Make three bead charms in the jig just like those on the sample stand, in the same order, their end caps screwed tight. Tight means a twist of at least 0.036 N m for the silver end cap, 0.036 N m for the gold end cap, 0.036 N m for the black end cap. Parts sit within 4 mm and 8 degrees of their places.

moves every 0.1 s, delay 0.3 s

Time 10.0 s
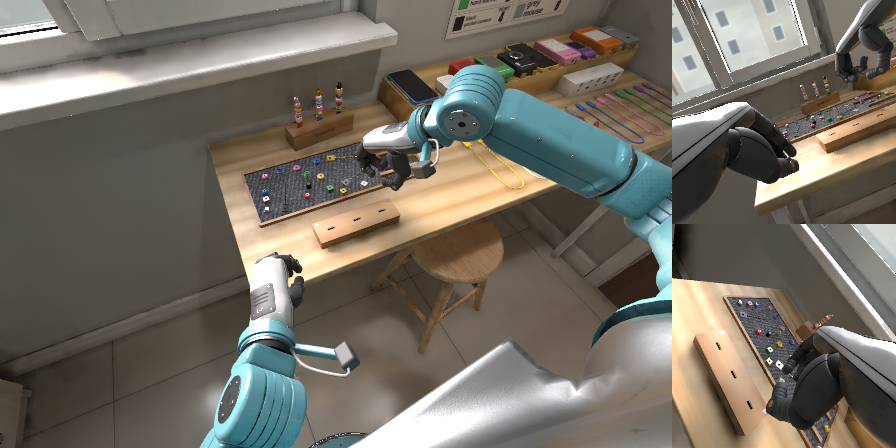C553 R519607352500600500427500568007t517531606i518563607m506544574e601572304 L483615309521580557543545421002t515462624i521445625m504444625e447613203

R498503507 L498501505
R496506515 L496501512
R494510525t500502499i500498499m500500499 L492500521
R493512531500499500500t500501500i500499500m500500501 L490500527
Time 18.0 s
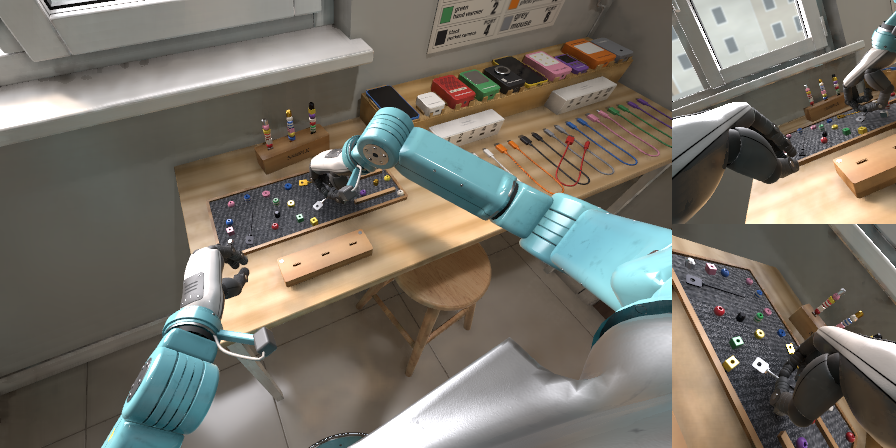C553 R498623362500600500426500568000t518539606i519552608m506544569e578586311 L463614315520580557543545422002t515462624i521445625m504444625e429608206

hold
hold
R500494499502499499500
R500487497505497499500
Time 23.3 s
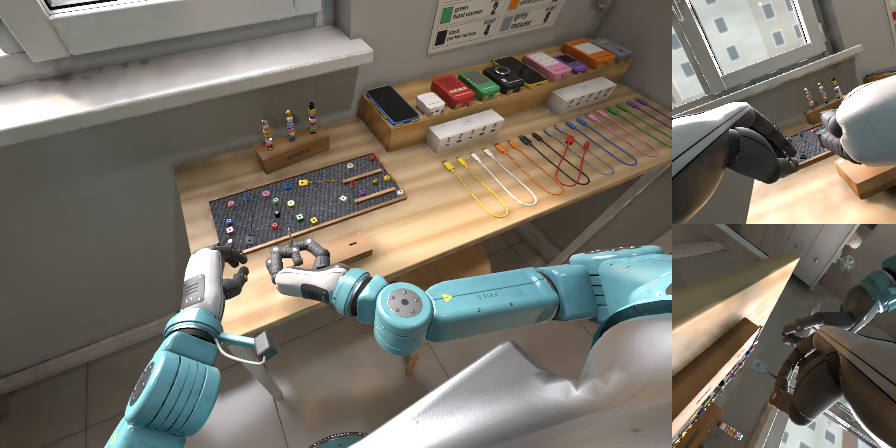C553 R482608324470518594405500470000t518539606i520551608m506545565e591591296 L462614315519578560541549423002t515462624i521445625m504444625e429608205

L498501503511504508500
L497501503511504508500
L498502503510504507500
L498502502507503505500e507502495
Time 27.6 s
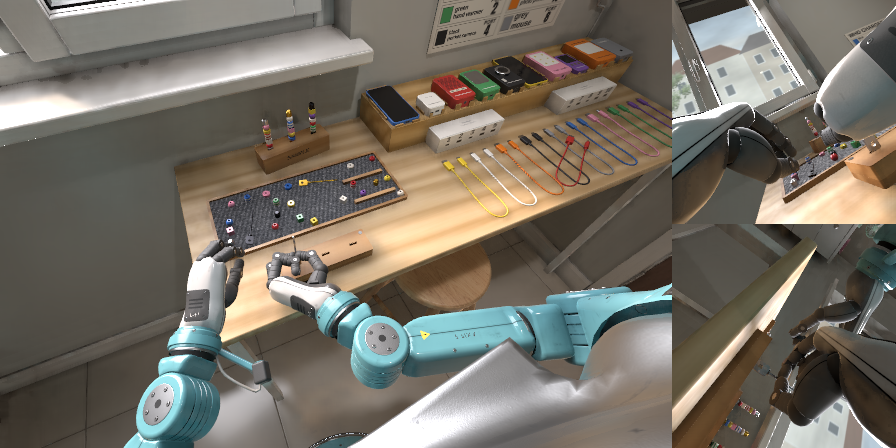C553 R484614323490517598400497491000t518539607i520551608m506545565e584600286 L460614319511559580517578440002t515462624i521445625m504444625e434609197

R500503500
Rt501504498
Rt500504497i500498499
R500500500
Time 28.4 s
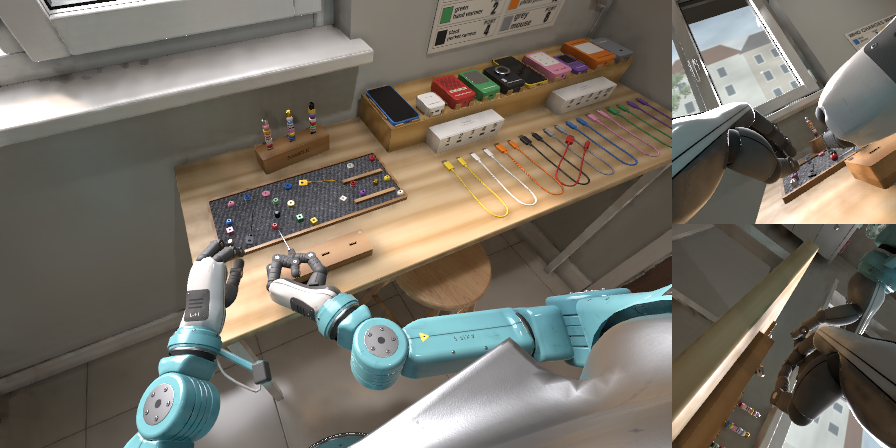C553 R484615323490517598401497490000t518540606i520550607m506545565e584600286 L460614319511559580517578440002t515462624i521445625m504444625e434609197

hold
hold
R501493500498500499500
R502485501496500498500e502495510
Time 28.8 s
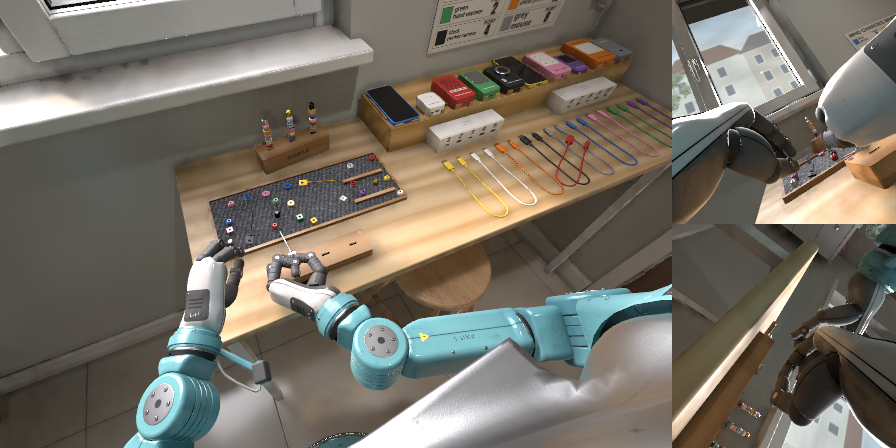C553 R484615323490517598401497490000t518540606i520550607m506545565e584600286 L460614319511559580517578440002t515462624i521445625m504444625e434609197

R503479503491499498500
R504477505487498497500
R504478506485498495500
R503480506483498495500
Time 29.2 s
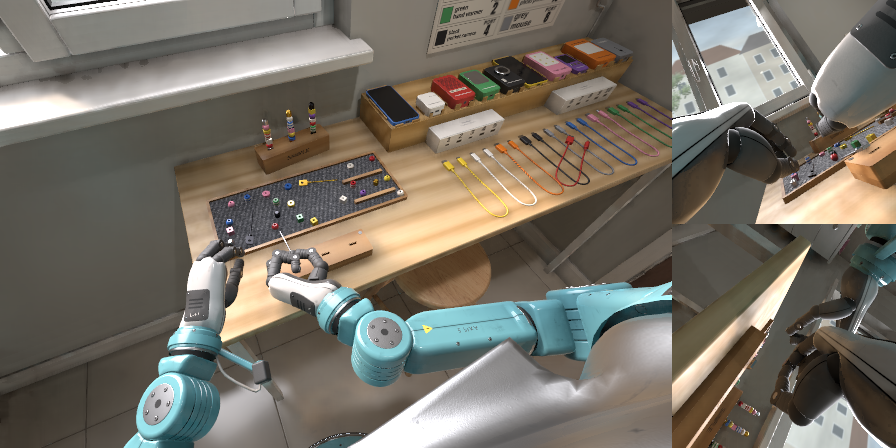C553 R484611323490521597400498490000t518540606i520550607m506545565e584599288 L460614319511559580517578440002t515462624i521445625m504444625e434609198

R503483506482497495500
R503486506482497495500
R503489507482498494500
R502491507482498494500
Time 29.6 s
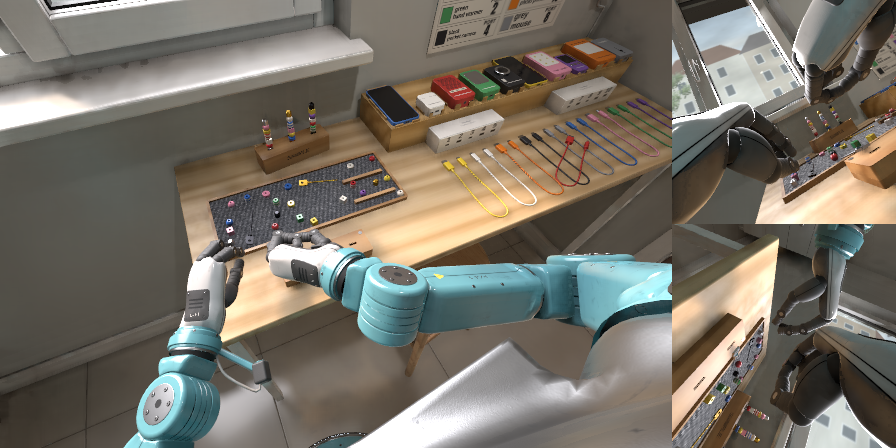C553 R486603325489543590401502487000t518540606i520550607m506545565e584595297 L460614319511559580517578440002t515462624i521445625m504444625e434609197

R501493507484498495500
R501496506486498496500
R500498505489498497500
R499499504493499498500
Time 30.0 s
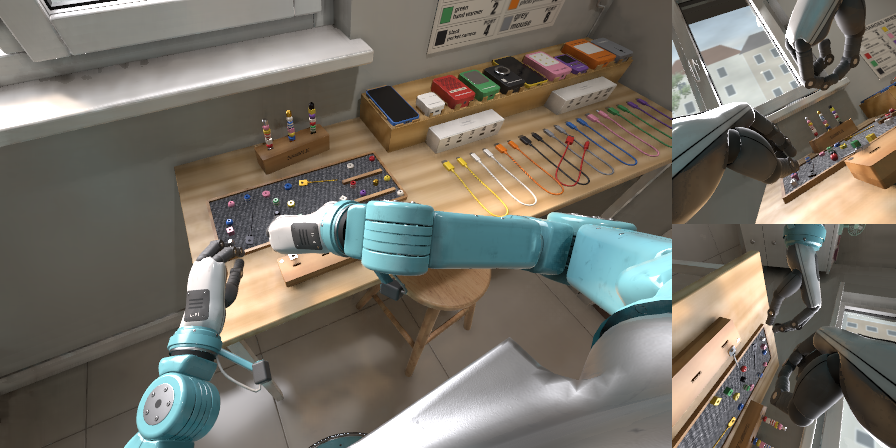C553 R487599328490564576402506482000t518540606i520550607m506545565e582588307 L460614319511559580517578440002t515462624i521445625m504444625e434609197

R500499503496500499500
hold
R500500500
hold
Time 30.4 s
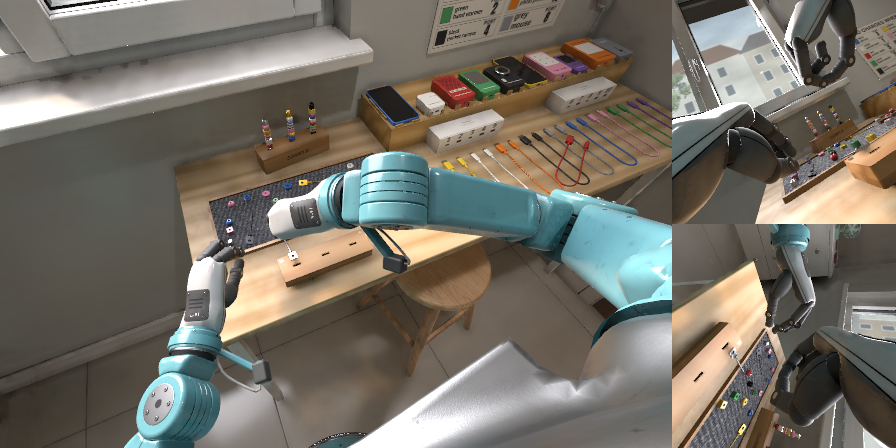C553 R487599329492574567402508480000t518540606i520550607m506545565e580583312 L460614319511559580517578440002t515462624i521445625m504444625e434609197

hold
hold
hold
R500500499
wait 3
Rt500502500i499500502
Rt500494508i497510512m500500501
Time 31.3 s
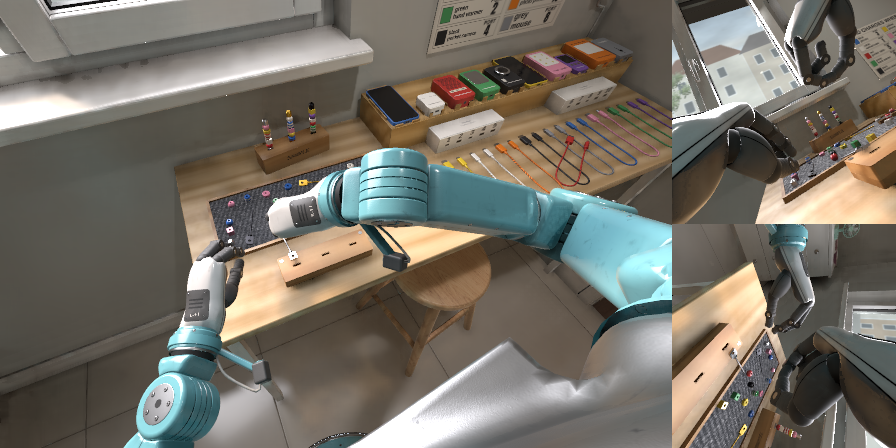C553 R487598329492575566402507480000t518540606i520550607m506545565e580583312 L460614319511559580517578440002t515462624i521445625m504444625e434609197

Rt499476518i495532519m500500502
Rt499457517i495547514m500499507
Rt497458508i499541503m500500506
Rt499472500m500500506
Rt499487498i501509498m500500504
Rt500495499
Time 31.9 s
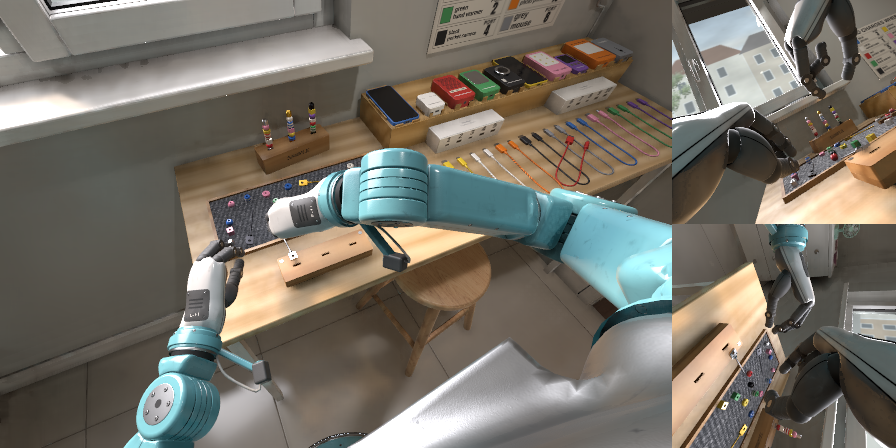C553 R487599329492575566402507480018t517525620i515572624m506544566e580583312 L460614319511559580517578440002t515462624i521445625m504444625e434609197

hold
Rt500499500
R499501500499500500500t500502500i500499500
R499501501496499499500t500506502i500495502m500500498
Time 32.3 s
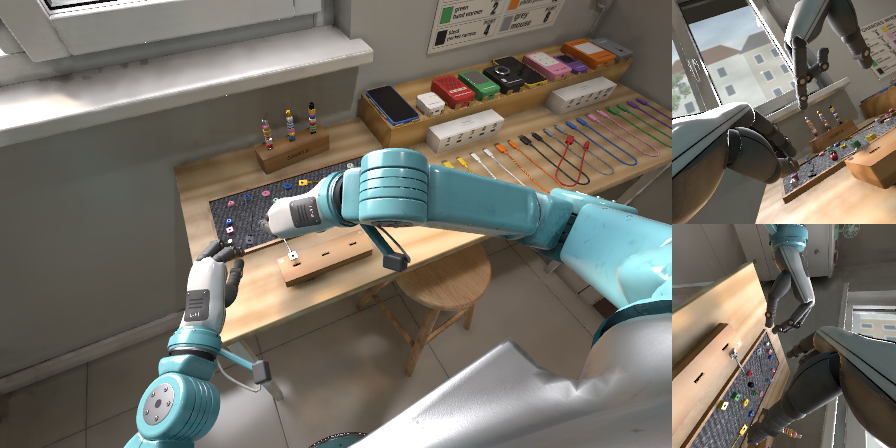C553 R487599329492575566402507480071t515489623i515606624m506544574e580583312 L460614319511559580517578440002t515462624i521445625m504444625e434609197

R498500503493499498500t500505501i500496501m499500500
R498499505489498497500t500503501
R497499506487498496500t500505501i500496501m500500499
R497500506485498495500t500501500i500498500m501500500
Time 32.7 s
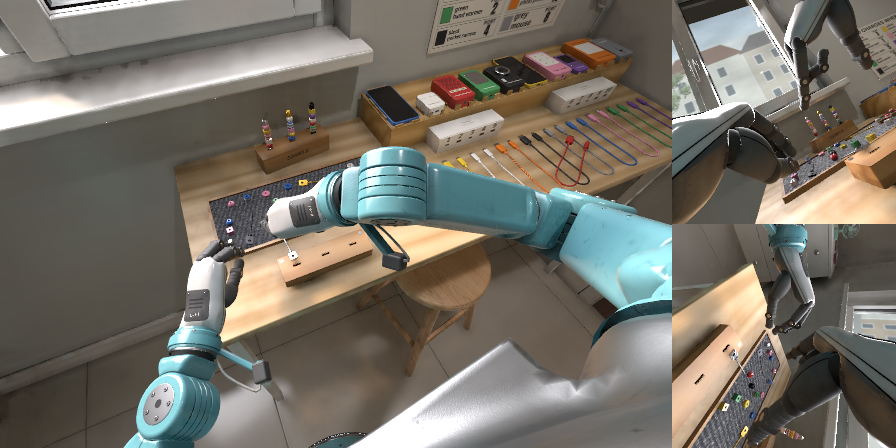C553 R487599329492576564403507479068t515490624i515602625m506544574e580583313 L460614319511559580517578440002t515462624i521445625m504444625e434609198

R496501506484498495500t500505500i500493500
R495502506483498496500t500508499i500490499m500500501
R495502506483498495500t500509499i500490499
R496502506483498495500t500509500i500489500
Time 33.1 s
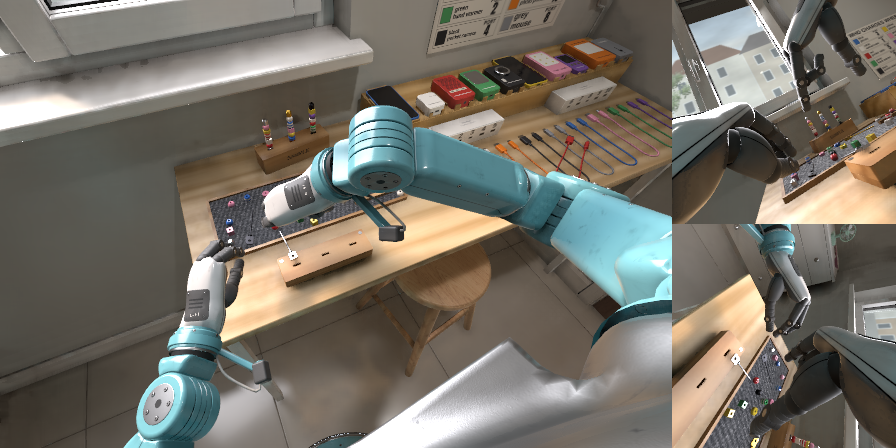C553 R486599331495587549404509475060t516496625i515598626m506544573e577580316 L460614319511559580517578440002t515462624i521445625m504444625e434609197

R496502506484498495500t500511500i500488500
R496503506484497496500t500511500i500494500
R495504505484497495500t500510500i500495500
R495505504483498495500t500509500i500495500
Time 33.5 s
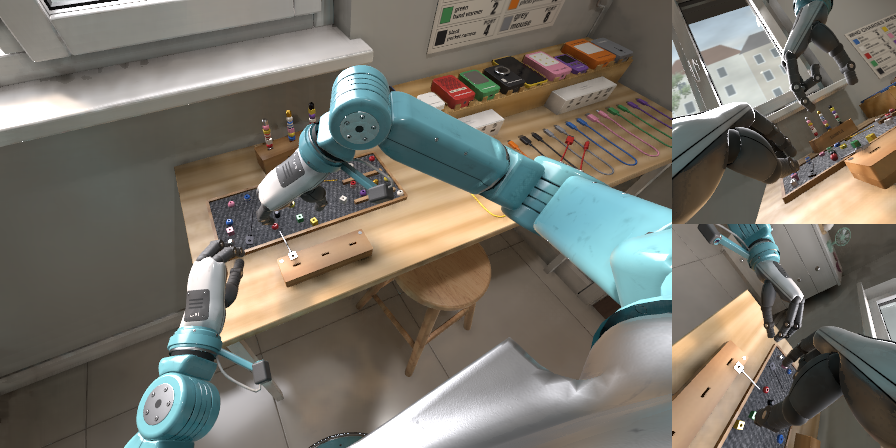C553 R484600332501596527405509470044t516505624i515585625m506544574e571578320 L460614319511559580517578440002t515462624i521445625m504444625e434609197

R495505503483498495500t500509500
R495506503484498495500t500503500i500495500
R495508503484498495500t500504500i500495500
R495511503484498495500t500504500
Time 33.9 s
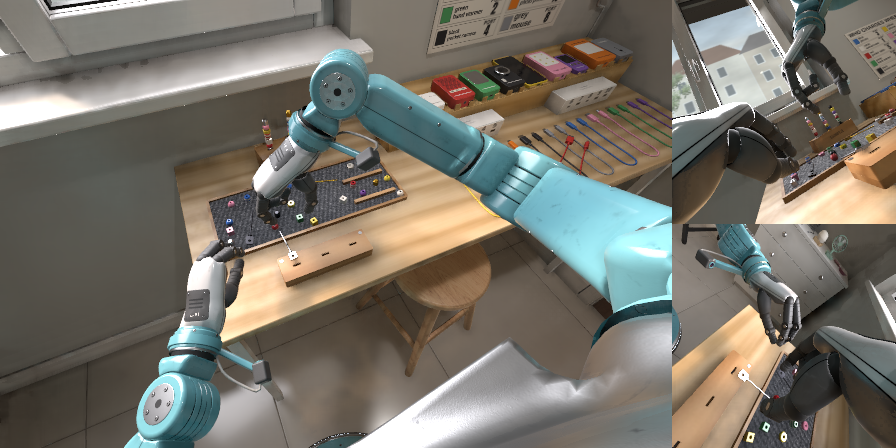C553 R482602334507600503407508464027t515518625i515576625m506544574e563576322 L460614319511559580517578440002t515462624i521445625m504444625e434609197

R495513503484498495500t500505500i500495500
R495517502484498495500t500505500i500495500
R495518501485498496500t500505500i500495500
R494518500487498496500t500505500i500495500
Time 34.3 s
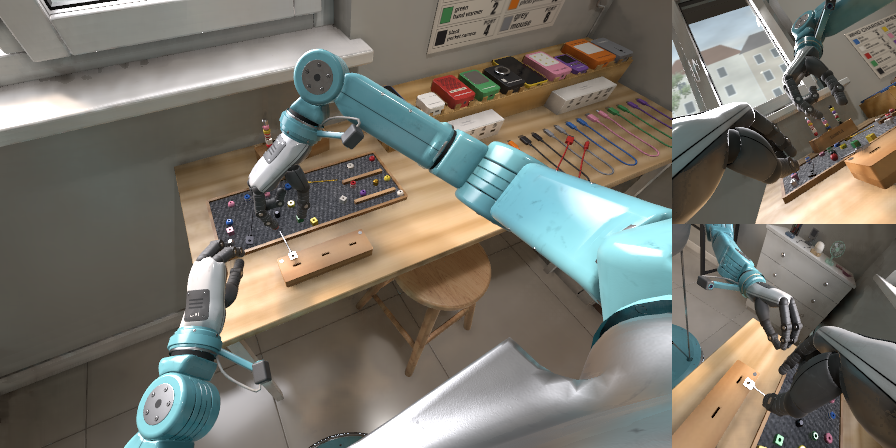C553 R481605334513598483408505460020t515523625i515571625m506544574e555575323 L460614319511559580517578440002t515462624i521445625m504444625e434609198

R494515500489498497500t500501500i500499500
R496511500493499498500t500505499i500495499m500500498
R499507500496500498500t500501500i500498500m500499500
Rt500504499i500497499
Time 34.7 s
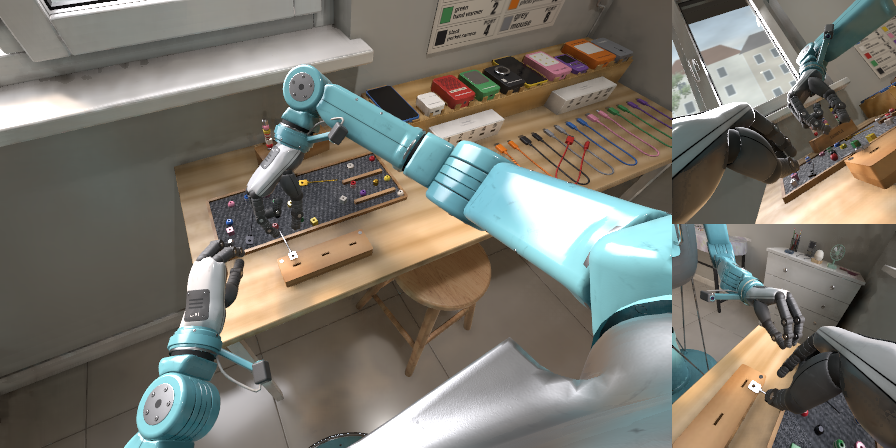C553 R479612334521589460410501456010t516530625i516565625m506544574e544575323 L460614319511559580517578440002t515462624i521445625m504444625e434609197

Rt500506498i501495498m500500497
Rt500499500i500500501m500501500
Rt499497501i499502501
R500501500t499497501m500500502
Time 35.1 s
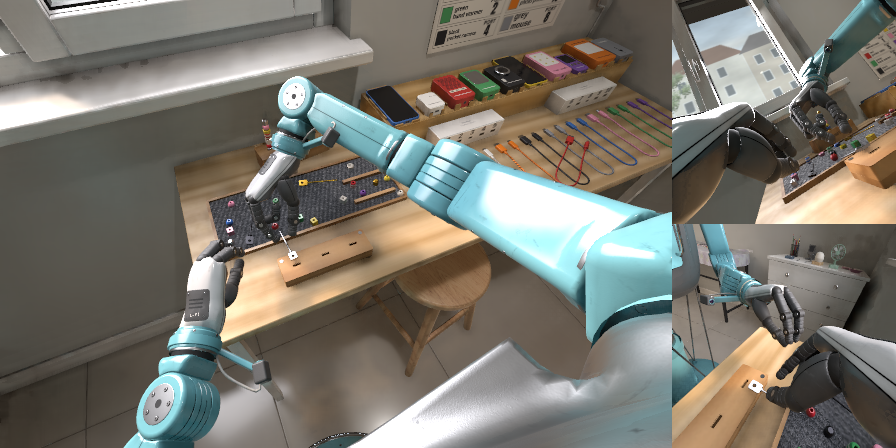C553 R478615333524585453410500455006t516532624i516562625m506543574e539574322 L460614319511559580517578440002t515462624i521445625m504444625e434609197

R500503501
R500506502t500501500
R501509502t501505499i501496499m500500499
R501513502500500501500t500501500i500499500m500500501
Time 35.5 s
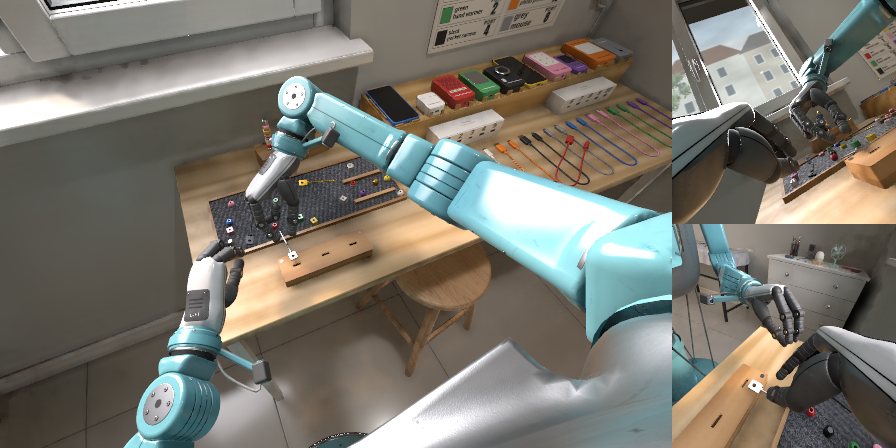C553 R478615333524585453410501456006t515532624i515562625m506544574e539574322 L460614319511559580517578440002t515462624i521445625m504444625e434609197

R501515502t500503499i500498499m499500500
R500515501t500498501i500501501m500500501
R499511501
R499507501
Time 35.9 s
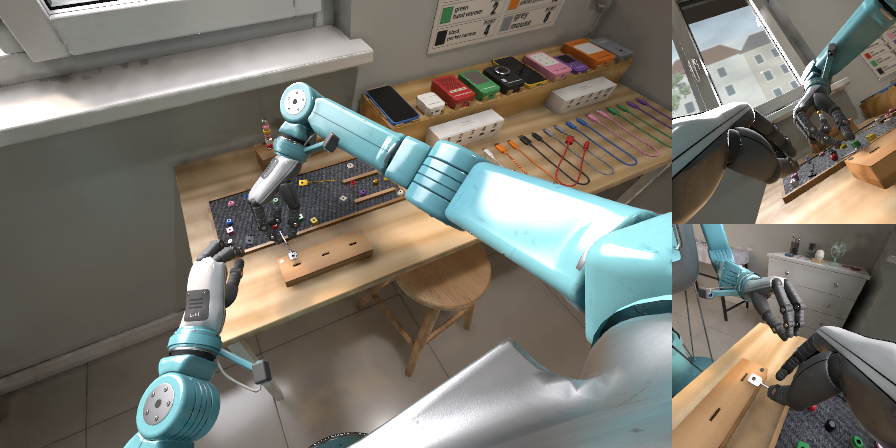C553 R478618334523585453410500456002t515535624i516560625m506544574e538574322 L460614319511559580517578440002t515462624i521445625m504444625e434609197

hold
R500501500
hold
hold
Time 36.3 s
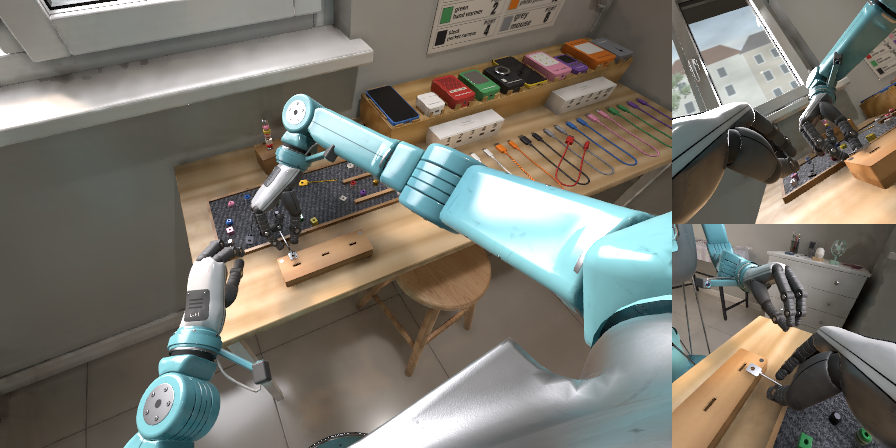C553 R478624335523585453410500456004t515533625i516561626m506544575e536574321 L460614319511559580517578440002t515462624i521445625m504444625e434609197

Rt500507500i500494500
hold
Rt500507499i501493499
Rt500503499
Rt500507498i501493498m500500499
Rt501511496i502489496m500500497
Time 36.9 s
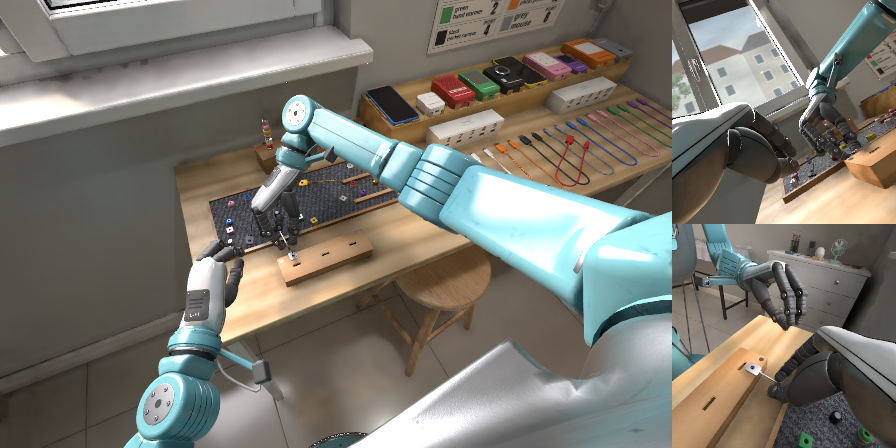C553 R478624335523585453410500456000t515536625i516558626m506544575e536574321 L460614319511559580517578440002t515462624i521445625m504444625e434609197

R500498500t501514495i502486495
R500495500m500500497
R499492501t501508497i501492497m500500497
R499490501t502509497m500500497
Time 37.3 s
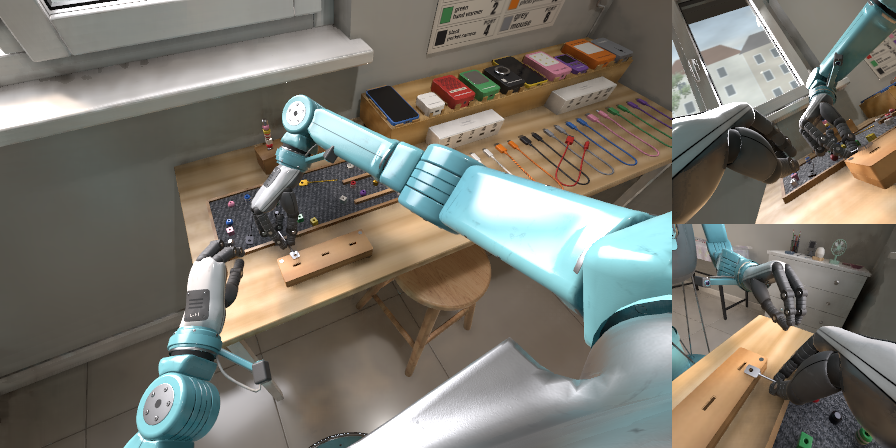C553 R478624335523585453410500456000t515540624i516554625m506544573e536574321 L460614319511559580517578440002t515462624i521445625m504444625e434609197

R499489501m500500497
R500489500m500500497
R500491500t502507498i501493498m500500497
R500495500t501503499i500497499m500500497
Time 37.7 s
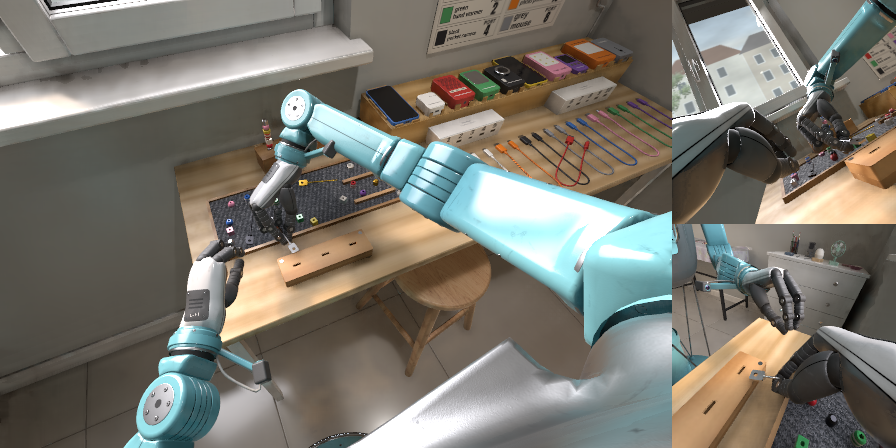C553 R478621335523585453410500456000t514544623i517550625m506544569e536574322 L460614319511559580517578440002t515462624i521445625m504444625e434609197

hold
R500500500i501496498m500501499
hold
Rt502504499i501495499
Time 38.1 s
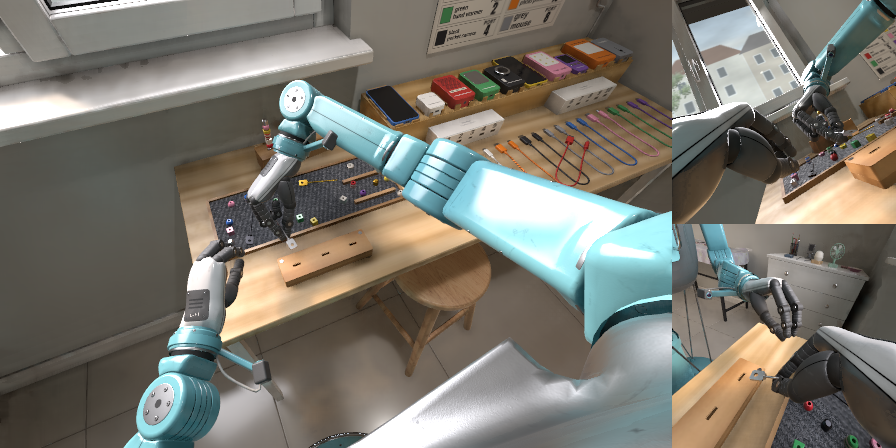C553 R478618335523585453410500456000t514544623i517551625m506544566e537573322 L460614319511559580517578440002t515462624i521445625m504444625e434609198

R501502499t502505499
R501503498
R502504496
R502504494
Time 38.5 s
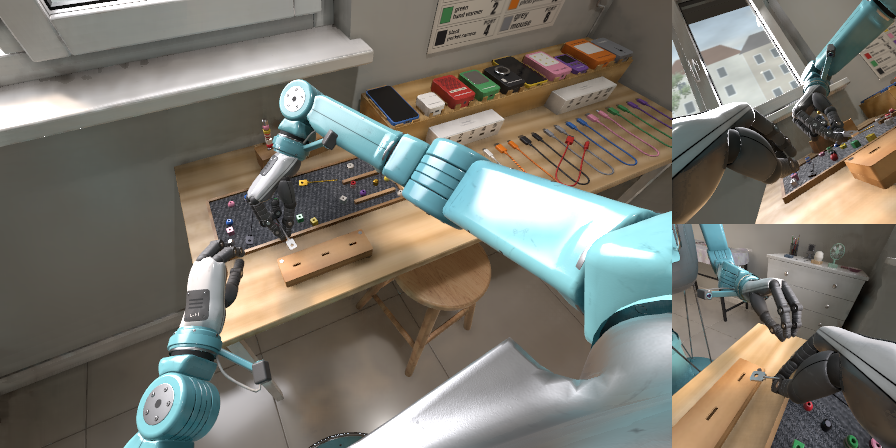C553 R478617335523585453410500456000t514543624i517551625m506545565e537573322 L460614319511559580517578440002t515462624i521445625m504444625e434609197

R503504494
R502504496
R501504498i501494498
R501504499
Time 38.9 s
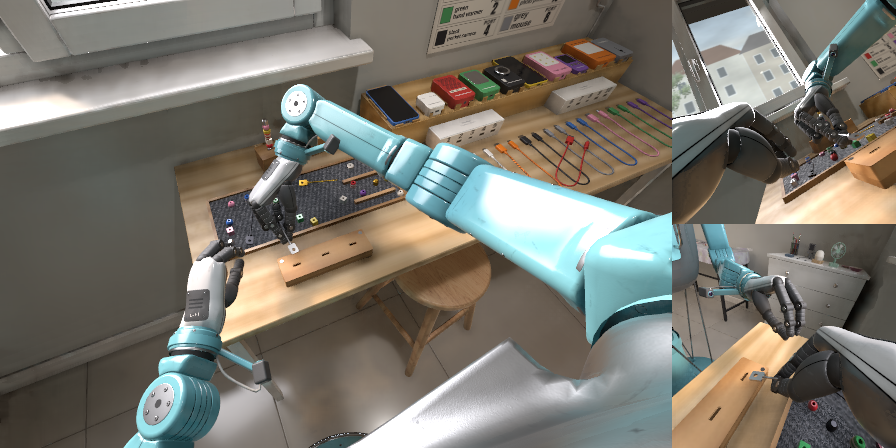C553 R478619333523585453410500456000t515543624i517551625m506545565e539575322 L460614319511559580517578440002t515462624i521445625m504444625e434609197

R501506499
R501507499
R500506499
R500505500t501504499i500496499
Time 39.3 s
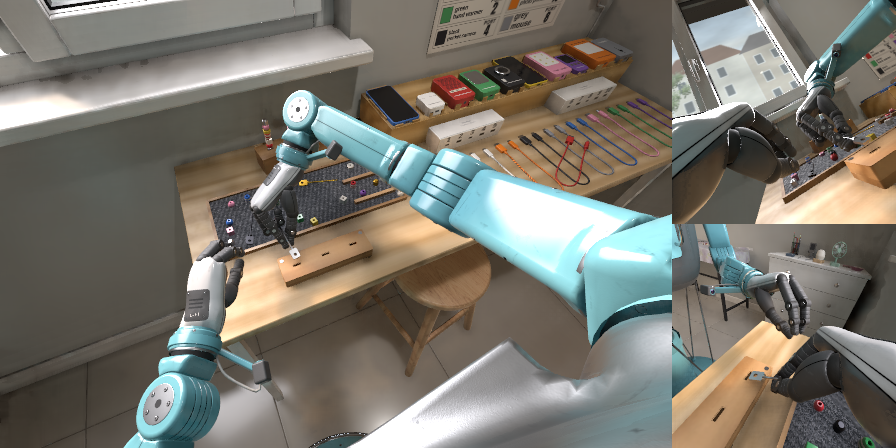C553 R479620332523585453410500456000t515543624i517551625m506545565e540576321 L460614319511559580517578440002t515462624i521445625m504444625e434609197

Rt500501500i500499500
Rt500499500i500501500
hold
Rt500495500i499505500m500499504
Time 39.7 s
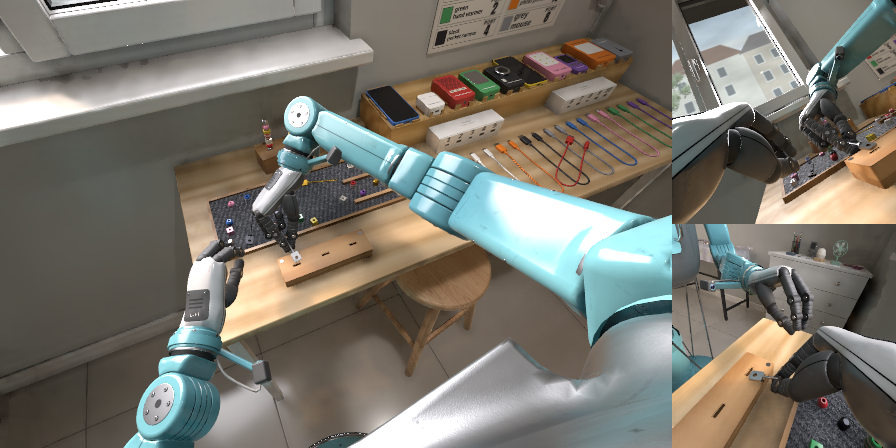C553 R479623332523585453410500456000t515543624i517551625m506545565e540577321 L460614319511559580517578440002t515462624i521445625m504444625e434609197

Rt501496500i499505500m500500506
Rm500500506
Rm500499504
Rt500497500i499502500m500499503
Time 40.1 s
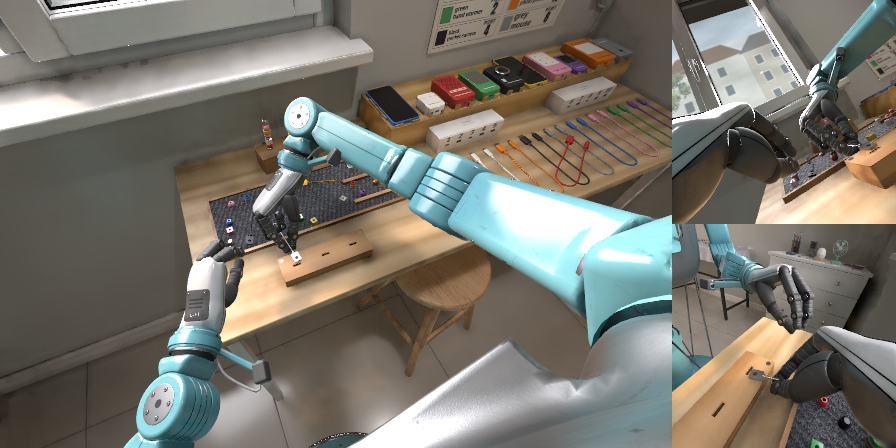C553 R479623332523585453410500456000t514541624i517553626m506544566e540577320 L460614319511559580517578440002t515462624i521445625m504444625e434609197

Rt500495500i499504500m500500502
Rm500500502
hold
hold
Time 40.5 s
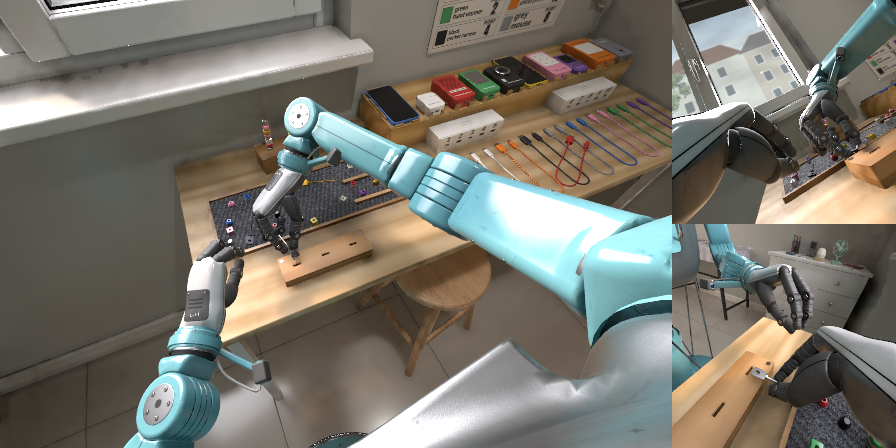C553 R479623332523585453410500456000t515538624i516557626m506544572e540577320 L460614319511559580517578440002t515462624i521445625m504444625e434609197

Ri500501500
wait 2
R500498501499499499500t500495500i499505500
R500496501497498498500t500494500i499506500
R499493500494497497500
R500491499492496495500
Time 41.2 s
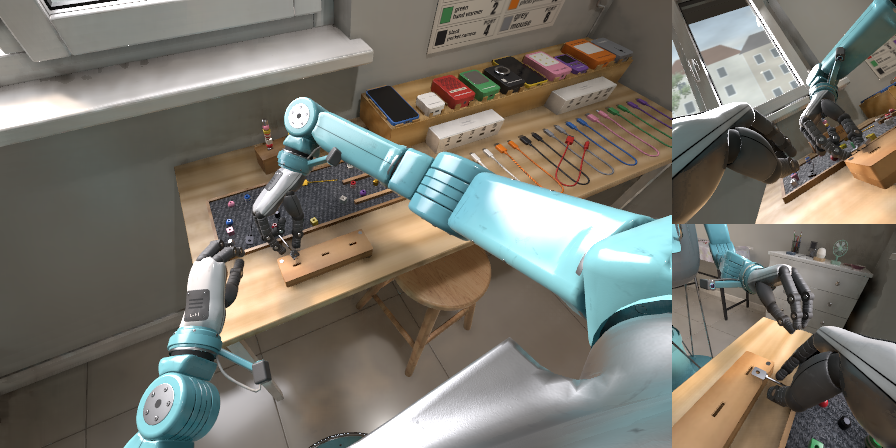C553 R479623332523585453410500456004t515533624i516560625m507543574e540577321 L460614319511559580517578440002t515462624i521445625m504444625e434609197

R502492496491495494500i500501500
R504495493491495494500
R505500492491495495500
R504503492492496496500
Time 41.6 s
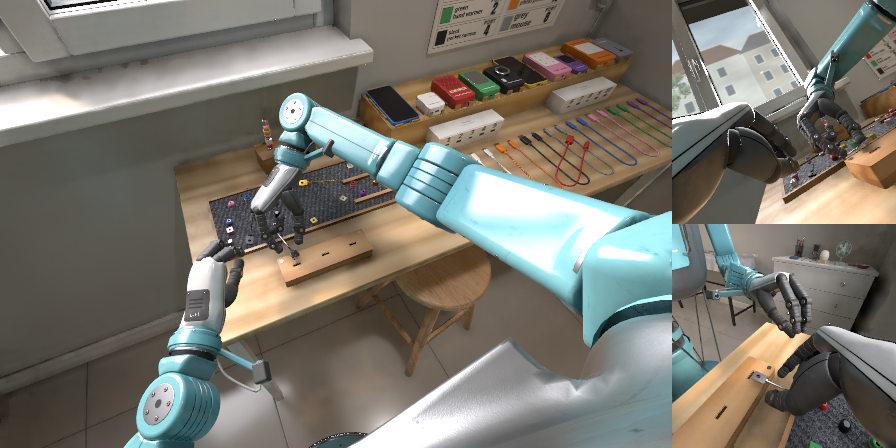C553 R479620332528581448412500452012t515527624i515566625m507543574e534573321 L460614319511559580517578440002t515462624i521445625m504444625e434609197

R502504494495497497500
R501503498
R500502500e498499500
Re504503501
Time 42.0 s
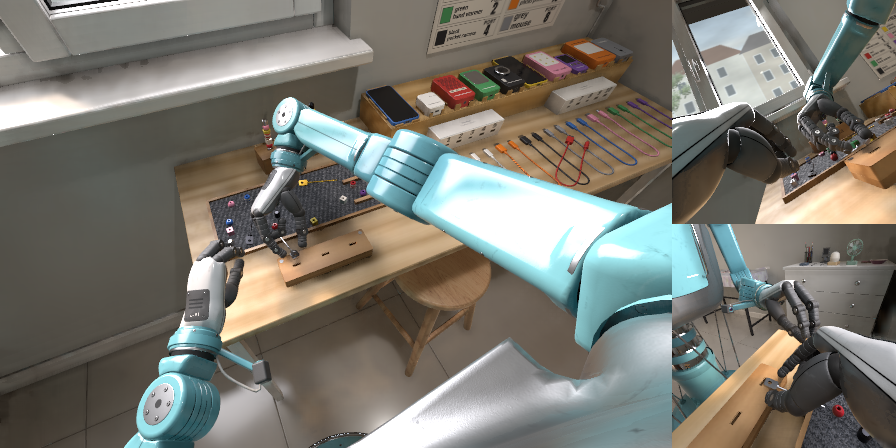C553 R481619329537572441415500447013t515527624i515566625m507543574e524568320 L460614319511559580517578440002t515462624i521445625m504444625e434609197

hold
hold
hold
hold
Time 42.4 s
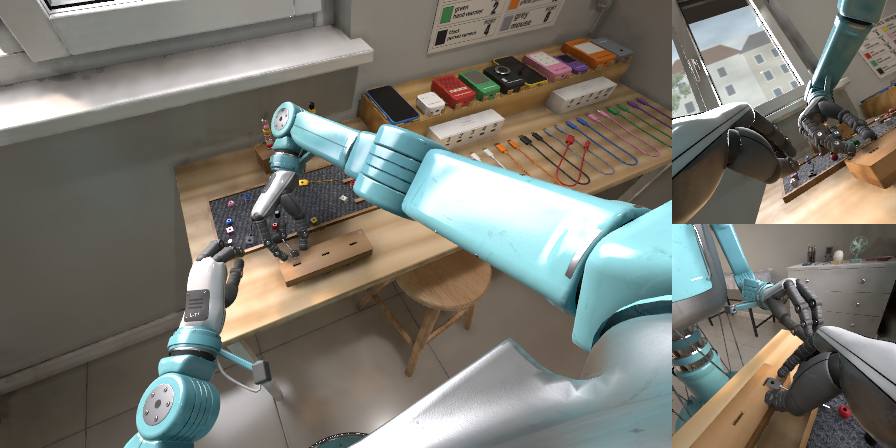C553 R482620328539570440416500445012t516527624i515566625m507543574e521566319 L460614319511559580517578440002t515462624i521445625m504444625e434609198

R500502500
Rt499503500i500497500
R501502499t499505500i500495500
Ri500495500
R501503500t499505500i500494500
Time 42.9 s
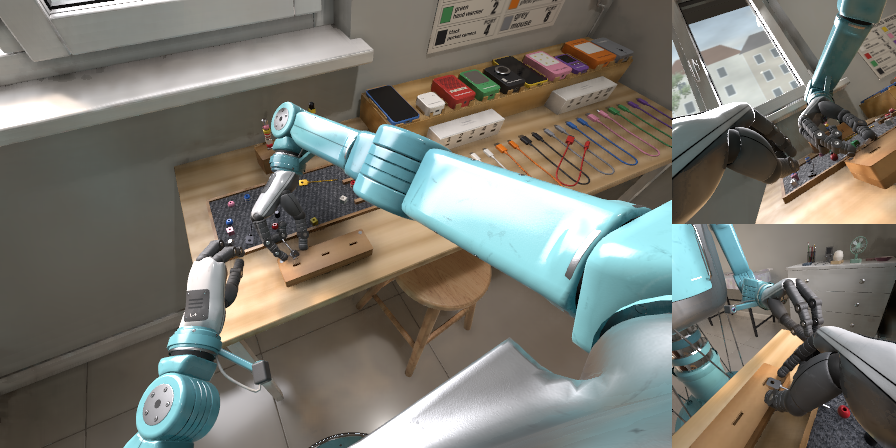C553 R482620328539570440416500445012t516527624i515566625m507543574e520565319 L460614319511559580517578440002t515462624i521445625m504444625e434609198

R500502500t499505500i500494500
R500499500t499505500i501493500
R501495501t499505500i501492500
R501491501t499505500i500498500
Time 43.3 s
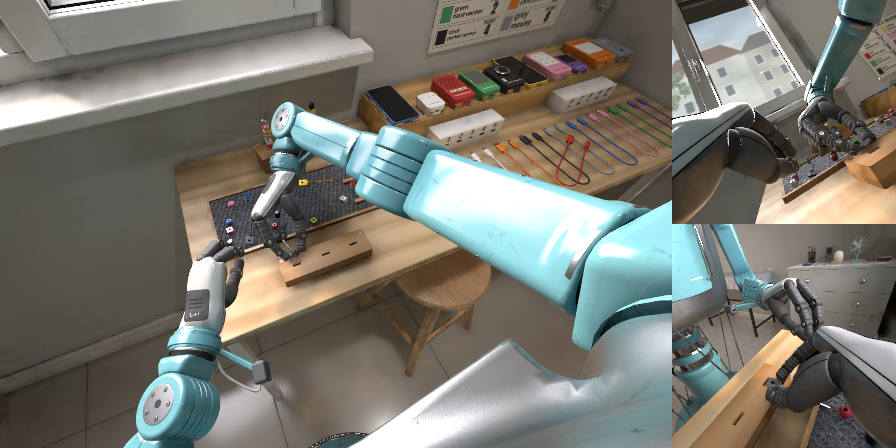C553 R482620328539570440416500445007t516531624i515563626m507543574e521566319 L460614319511559580517578440002t515462624i521445625m504444625e434609198

R501490500t500505500i500500499
R501493500t500505500i500501499
Rt500503499i501494499
Rt500506498i501492498m500500497
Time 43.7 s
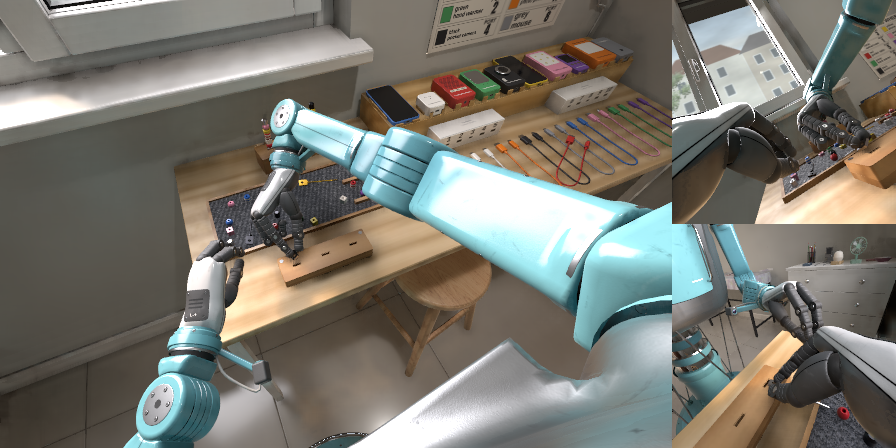C553 R482618328539570440416500445000t515537625i516556627m507543574e524567320 L460614319511559580517578440002t515462624i521445625m504444625e434609197

hold
Rm500500497
R500499501501500500500t501505498m500500497
R500496502503500501500m500500497
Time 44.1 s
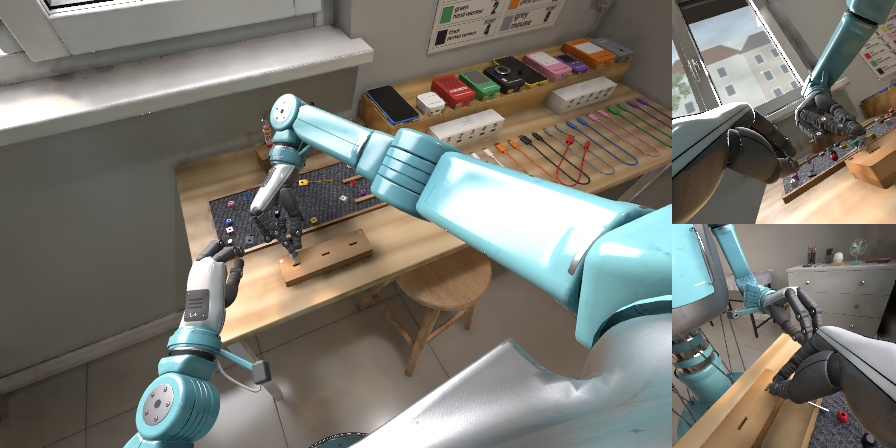C553 R482616328539570440416500445000t515540625i517551626m507543574e526568321 L460614319511559580517578440002t515462624i521445625m504444625e434609197

R500492504507499501500m500500497
R500487505510497502500m500500497
R500483507512497502500m500501498e517495508
R500482507512497502500
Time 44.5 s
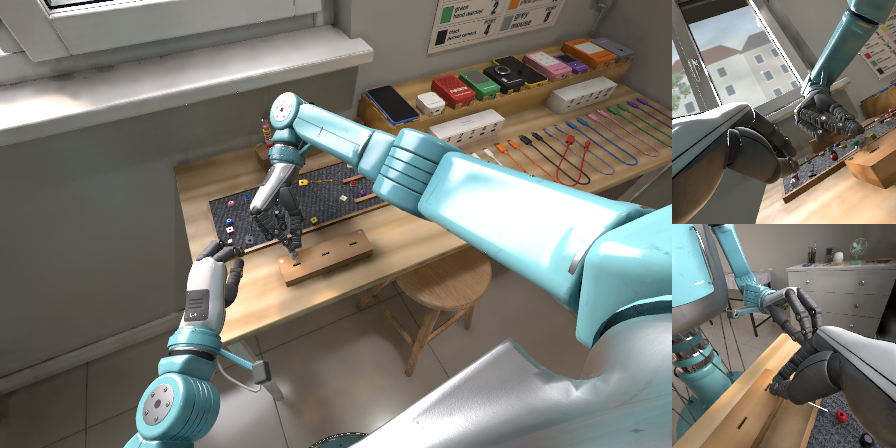C553 R482616328539570441416501445000t515540624i517551626m507543570e528569321 L460614319511559580517578440002t515462624i521445625m504444625e434609197

R499483507512497502500
R498484507512496502500
R498486506511497502500
R499490504507498501500
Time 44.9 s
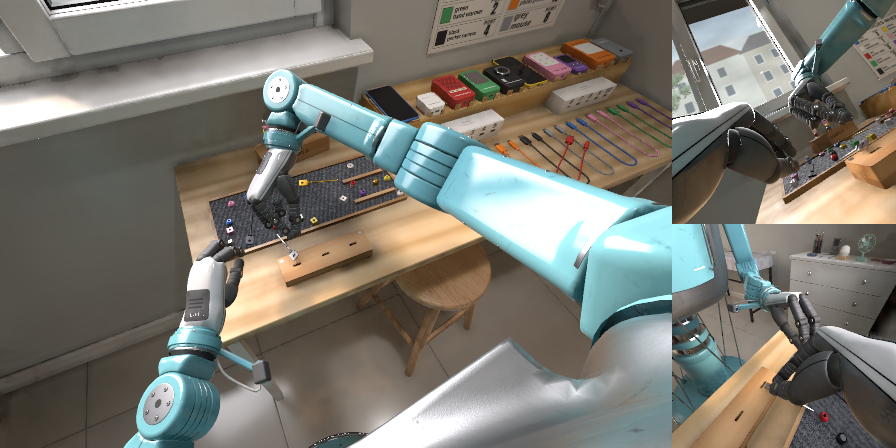C553 R482610332539580455418508443000t515540624i517551625m507544566e535568324 L460614319511559580517579440002t515462624i521445625m504444625e434609197

R500495502504499501500
hold
R500500500500500500500
hold
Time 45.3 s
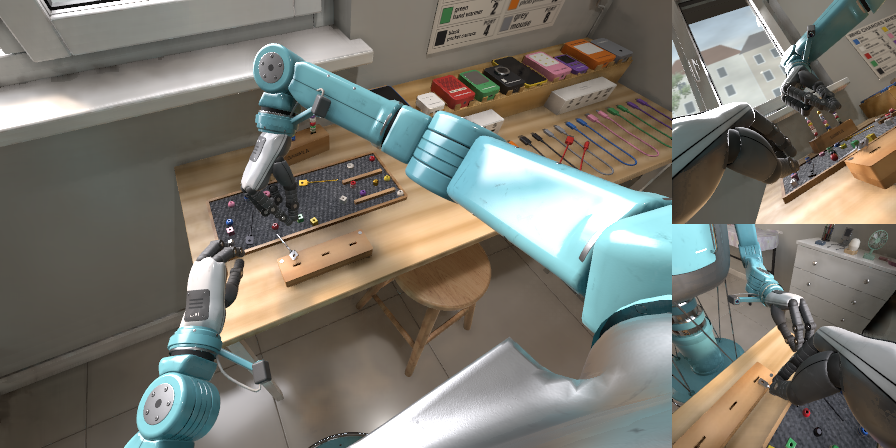C553 R481605334539587469421515441000t515540624i517551625m507544566e538566326 L460614319511559580517578440002t515462624i521445625m504444625e434609198

hold
hold
Rt500499500i500503501
Rt500484503i499518503m500499502
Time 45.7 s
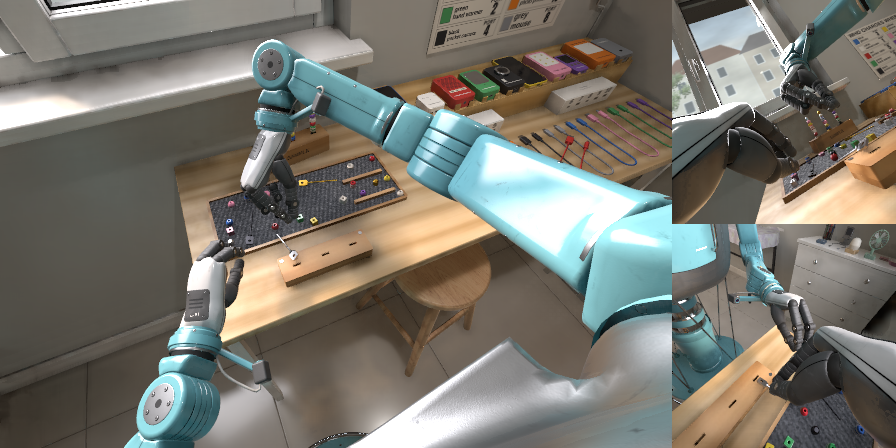C553 R481604335539587471421515441000t515540624i517551625m507544566e538565326 L460614319511559580517578440002t515462624i521445625m504444625e434609198

Rt499464502i497539502m500499505
Rt501460501i499548498m500500506
Rt501465497m500500506
Rt501478496m500500502
Ri501508497m500500502
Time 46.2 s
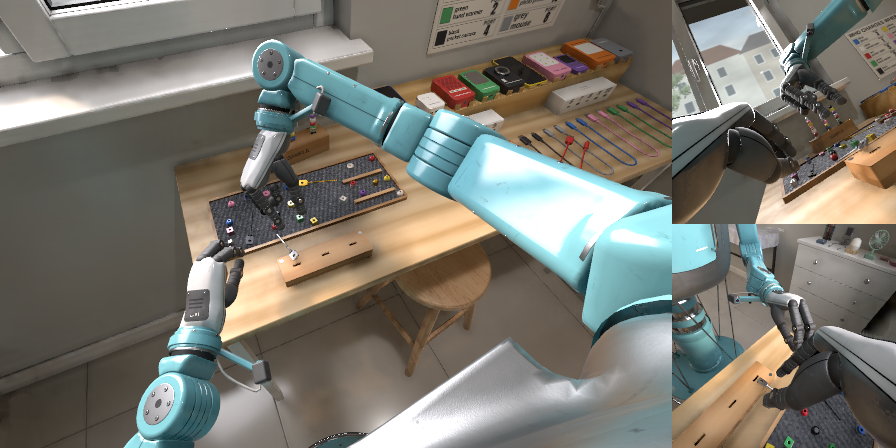C553 R481604335539587471421515441029t515517627i515577629m507543570e538565326 L460614319511559580517578440002t515462624i521445625m504444625e434609197

Ri500505498
hold
Rt500502501i500498501
R499502500502500500500t500508501i500493500
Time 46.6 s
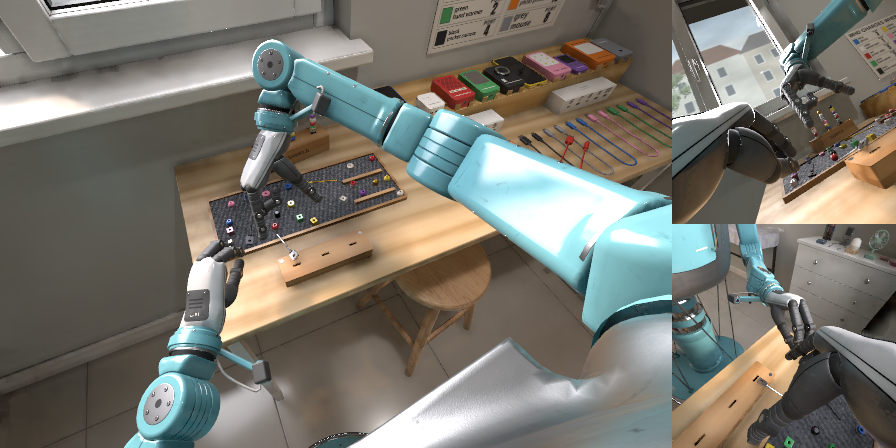C553 R481604335539587471421515441068t516489624i515601625m507543574e538565326 L460614319511559580517578440002t515462624i521445625m504444625e434609197

R498505500504499501500t500511501i500490500
R498509500506498501500t500513501i500490496
R497512500507498501500i500489489
R496515500508498501500i500488483
R495515499507498501500t500501497i501490486
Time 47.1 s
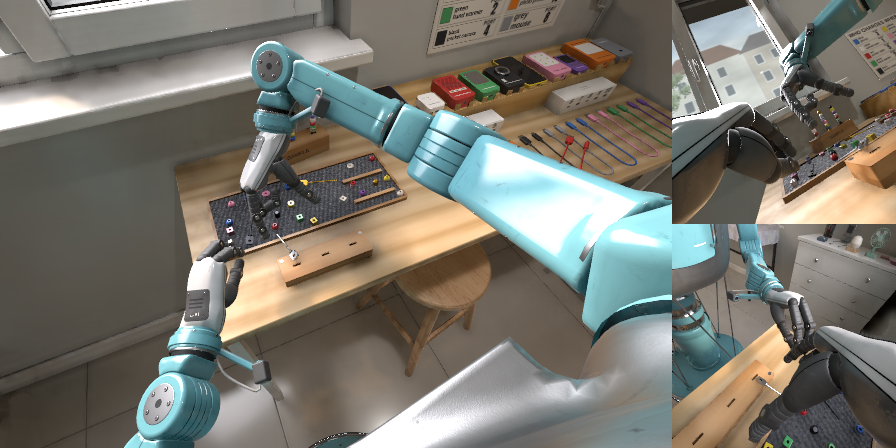C553 R481605335538588473421516441060t516494624i516594626m507544575e538566326 L460614319511559580517578440002t515462624i521445625m504444625e434609197

R496516498504499501500t500505493i501491493
R497516498t500510485i501490498
R497517498t500511484i501488500
R497517498t500510488i501489500
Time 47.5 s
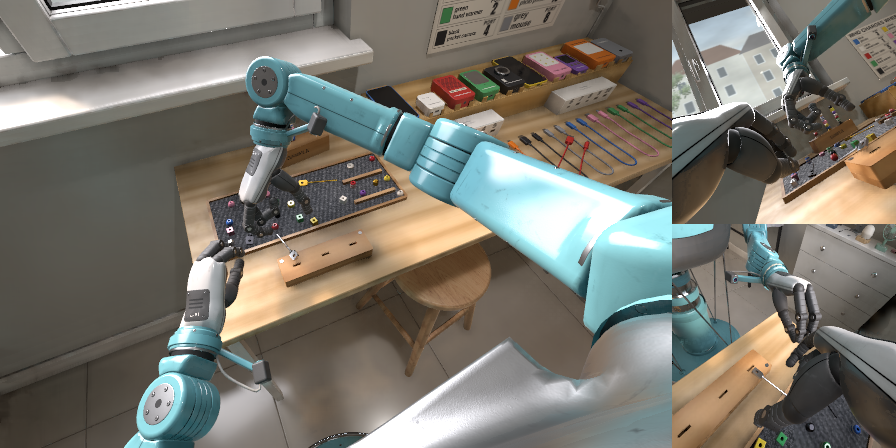C553 R479611335538591483423521440042t516504625i516577609m507544575e539568325 L460614319511559580517578440002t515462624i521445625m504444625e434609198

R498515499t501509495i501495500
R499513499t501510498i500497500
R499510499t501510499
R499507499t501509500
